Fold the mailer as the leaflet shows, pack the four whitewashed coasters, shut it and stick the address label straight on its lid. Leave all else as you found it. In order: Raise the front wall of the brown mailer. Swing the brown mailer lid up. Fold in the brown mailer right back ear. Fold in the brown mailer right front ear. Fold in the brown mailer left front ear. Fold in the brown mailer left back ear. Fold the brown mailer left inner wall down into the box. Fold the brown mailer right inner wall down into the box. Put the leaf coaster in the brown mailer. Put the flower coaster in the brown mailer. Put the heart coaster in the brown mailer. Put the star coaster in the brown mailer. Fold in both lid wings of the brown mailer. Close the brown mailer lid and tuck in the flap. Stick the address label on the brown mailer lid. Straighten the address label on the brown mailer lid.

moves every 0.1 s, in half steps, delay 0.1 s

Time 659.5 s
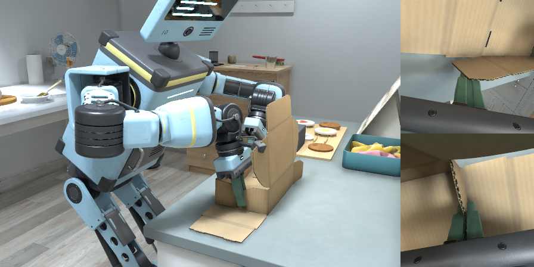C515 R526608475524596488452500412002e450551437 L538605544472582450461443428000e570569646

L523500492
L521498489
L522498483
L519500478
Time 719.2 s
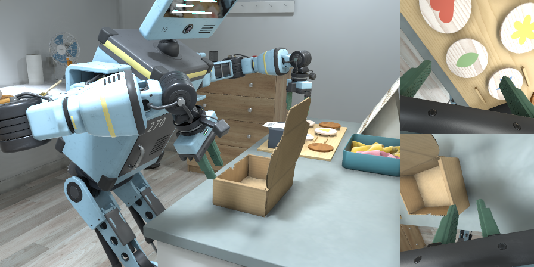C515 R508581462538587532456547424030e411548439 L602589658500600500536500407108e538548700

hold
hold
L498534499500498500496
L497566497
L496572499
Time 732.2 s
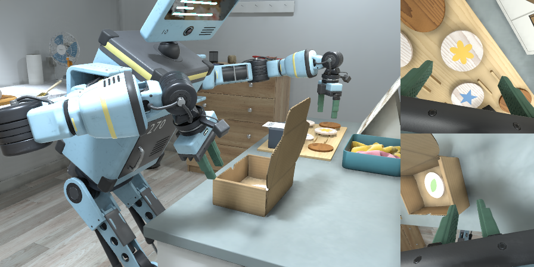C515 R508580462538587532456547424030e412550438 L629592642498600501517501401104e561551675

hold
hold
hold
hold
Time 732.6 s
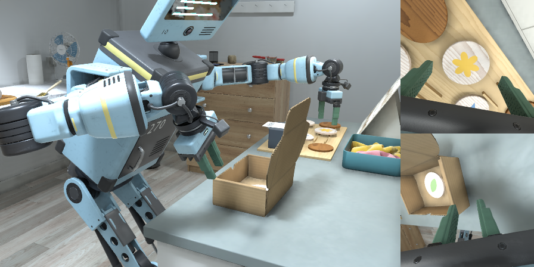C515 R508580462538587532456547424030e412550438 L630596644499600501517501401104e561551676

hold
L497526501e493502508
L494550504498500499500
L496552505
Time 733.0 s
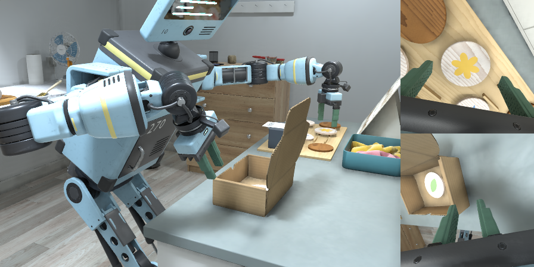C515 R508580462538587532456547424030e412550439 L629601644500600500517501401104e560552677

L499540502
L499524497
L499512497
L498504499
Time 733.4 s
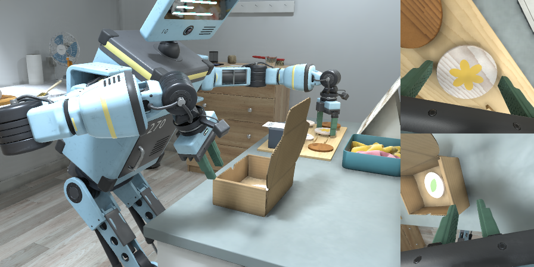C515 R508581462538587532456547424030e412550439 L629607644500600500517500401104e560554677

hold
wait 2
L500500500500500500495
hold
L500500500500500500495
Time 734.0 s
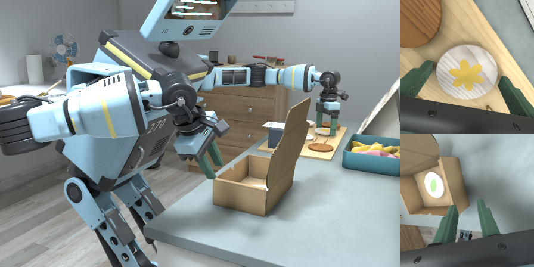C515 R508580462538587532456547424030e412550439 L629607644500600500517500401099e560554677

hold
L500500500500500500495
hold
L500500500500500500495
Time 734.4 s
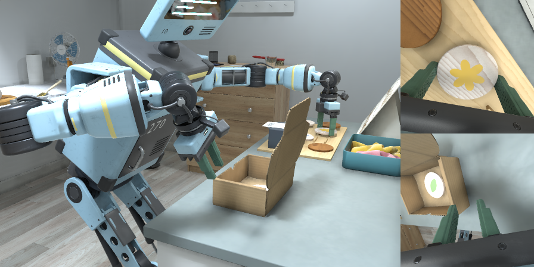C515 R508580462538587532456547424030e412550439 L629607644500600500517500401090e560554677

hold
L500500500500500500495
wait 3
L500486500
L499468502
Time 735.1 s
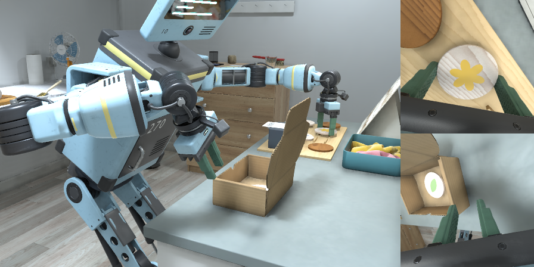C515 R508581462538587532456547424030e412550439 L629606644499600500517500401089e560554677

L496448499
L492432493
L485424477502502501500
L475426458502504501500
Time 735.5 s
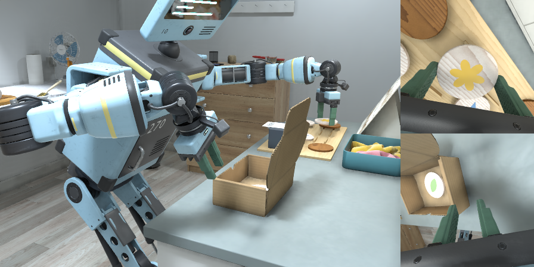C515 R508580462538587532456547424030e412550439 L627593642500600500516500401089e560550677

L464444439500506500500
L454464426500508500500
L450486420500508500500e505492491
L450500418499508502500
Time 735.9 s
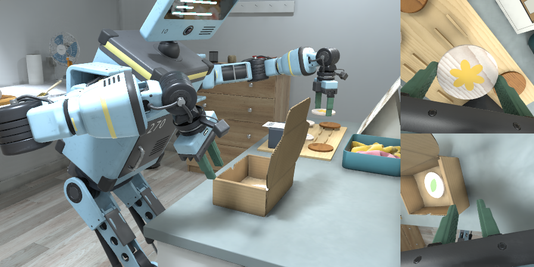C515 R508581462538587532456547424030e412550439 L618584627501600501511501401089e561547676

L452504419499508502500
L451502421499508502500
L451502421499510502500
L451502421500510500500
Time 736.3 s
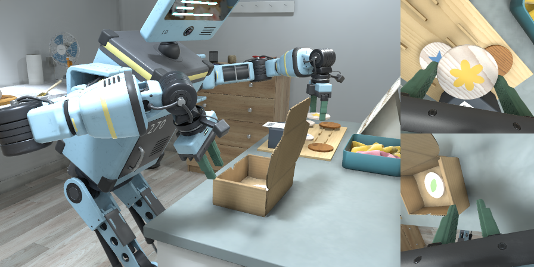C515 R508580462538587532456547424030e412550438 L607585609500600501504501400089e564548670

L450500420500508500500
L450498420498508499500e517494462
L451500421498508499500e517492455
L451500421499508502500
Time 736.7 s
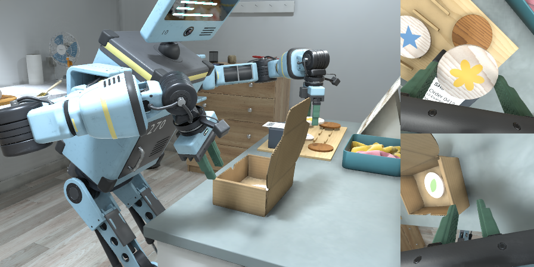C515 R508580462538587532456547424030e412550438 L596585592500600501498501400089e568547661

L451502423499508502500
L451504423500508500500
L452498419500508500500
L452496419500508500500
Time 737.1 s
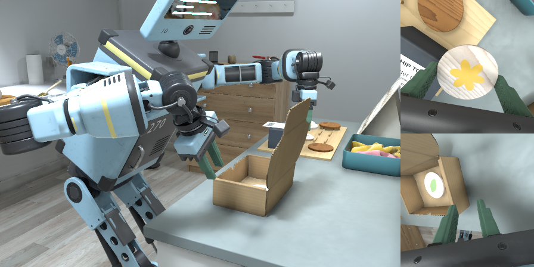C515 R508581462538587532456547424030e412549439 L585585574500600501492501400089e572547648

L451498421500508500500e509490433
L451502421498508499500
L453502422498508499500
L453502422499510502500
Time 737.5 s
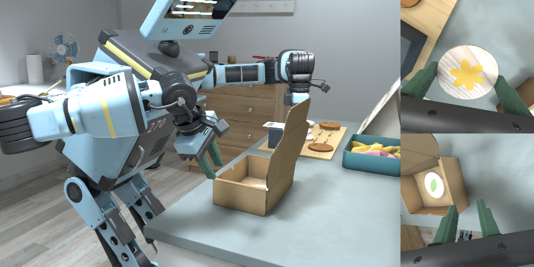C515 R508580462538587532456547424030e412549439 L575585557500600501486501401089e573546632

L451502423499510502500
L447504421500508500500
L447506421500508500500
L450502420498508499500
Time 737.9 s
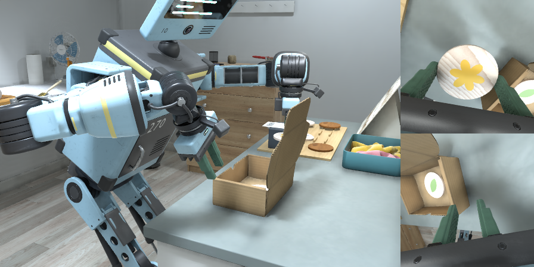C515 R508581462538587532456547424030e412549439 L563586540500600501479501402089e571546615

L451500423498508499500
L450500425500508500500
L453500424500508500500
L453498422498508499500
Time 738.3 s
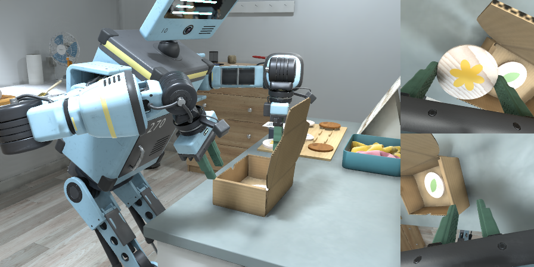C515 R508580462538587532456547424030e412549439 L553586523500600501473501404089e565545597

L453496422498508499500
L451498423500508500500
L455508429500508500500
L461522440498508499500
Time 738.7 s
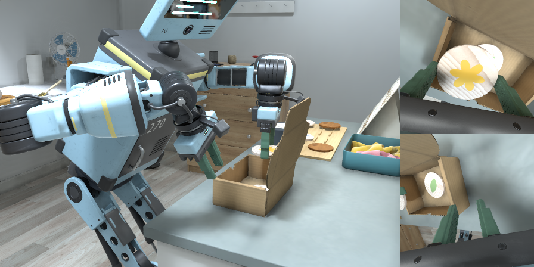C515 R508581462538587532456547424030e412549439 L542586506500600502468501405089e555544581

L475540460
L485554477
L494564487
L497568492
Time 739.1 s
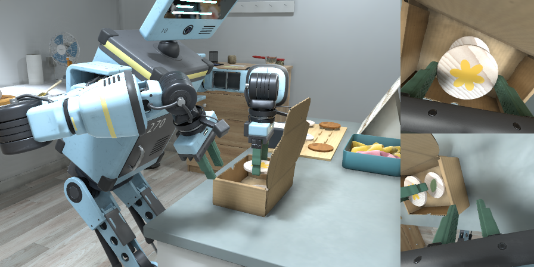C515 R508580462538587532456547424030e412549439 L538597500500600501466501406089e551549575

L497562497
L498552499
L498530499
L500510500
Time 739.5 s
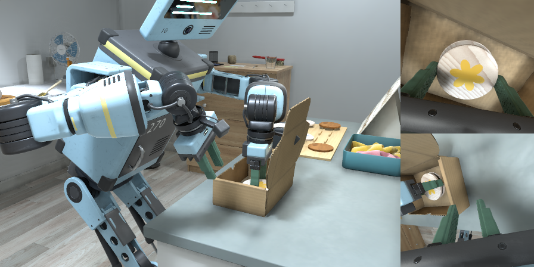C515 R508581462538587532456547424030e412549439 L538608499500600501466501406089e551555575

L500500500
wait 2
L500500500
L502502501
L502504501
L501504503
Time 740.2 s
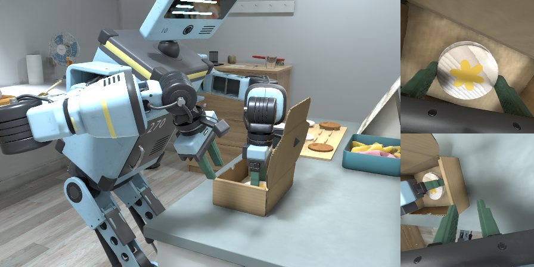C515 R508580462538587532456547424030e412549439 L538609499500600501466501406089e551555575

L501504503
L499506502
L500506500
L500500500
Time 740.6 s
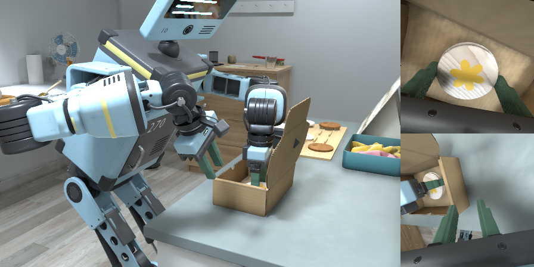C515 R508581462538587532456547424030e412549439 L538609499500600501466501406089e551556575

hold
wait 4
L498500499500500500514
L498500499500500500511
hold
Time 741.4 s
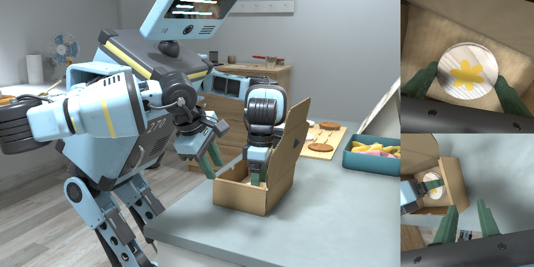C515 R508580462538587532456547424030e412549439 L538609499500600501466501406101e551556575

hold
hold
hold
L500472500
L500442500
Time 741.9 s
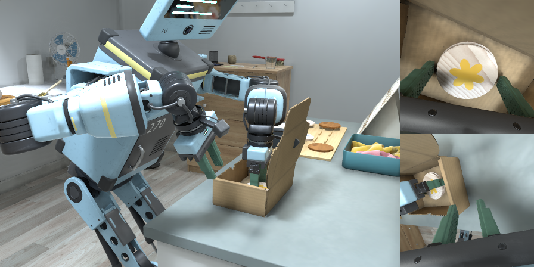C515 R508581462538587532456547424030e412549439 L538609499500600501466501406100e551554575

L501424503
L500424506
L508432514
L514444525500500500504
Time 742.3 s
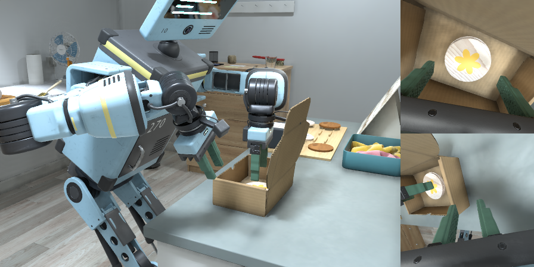C515 R508580462538587532456547424030e412549439 L538593500500600500466500406100e552546576

L523458545500498500500
L527470564500494500500
L533486580500494500500
L536496589502494501500
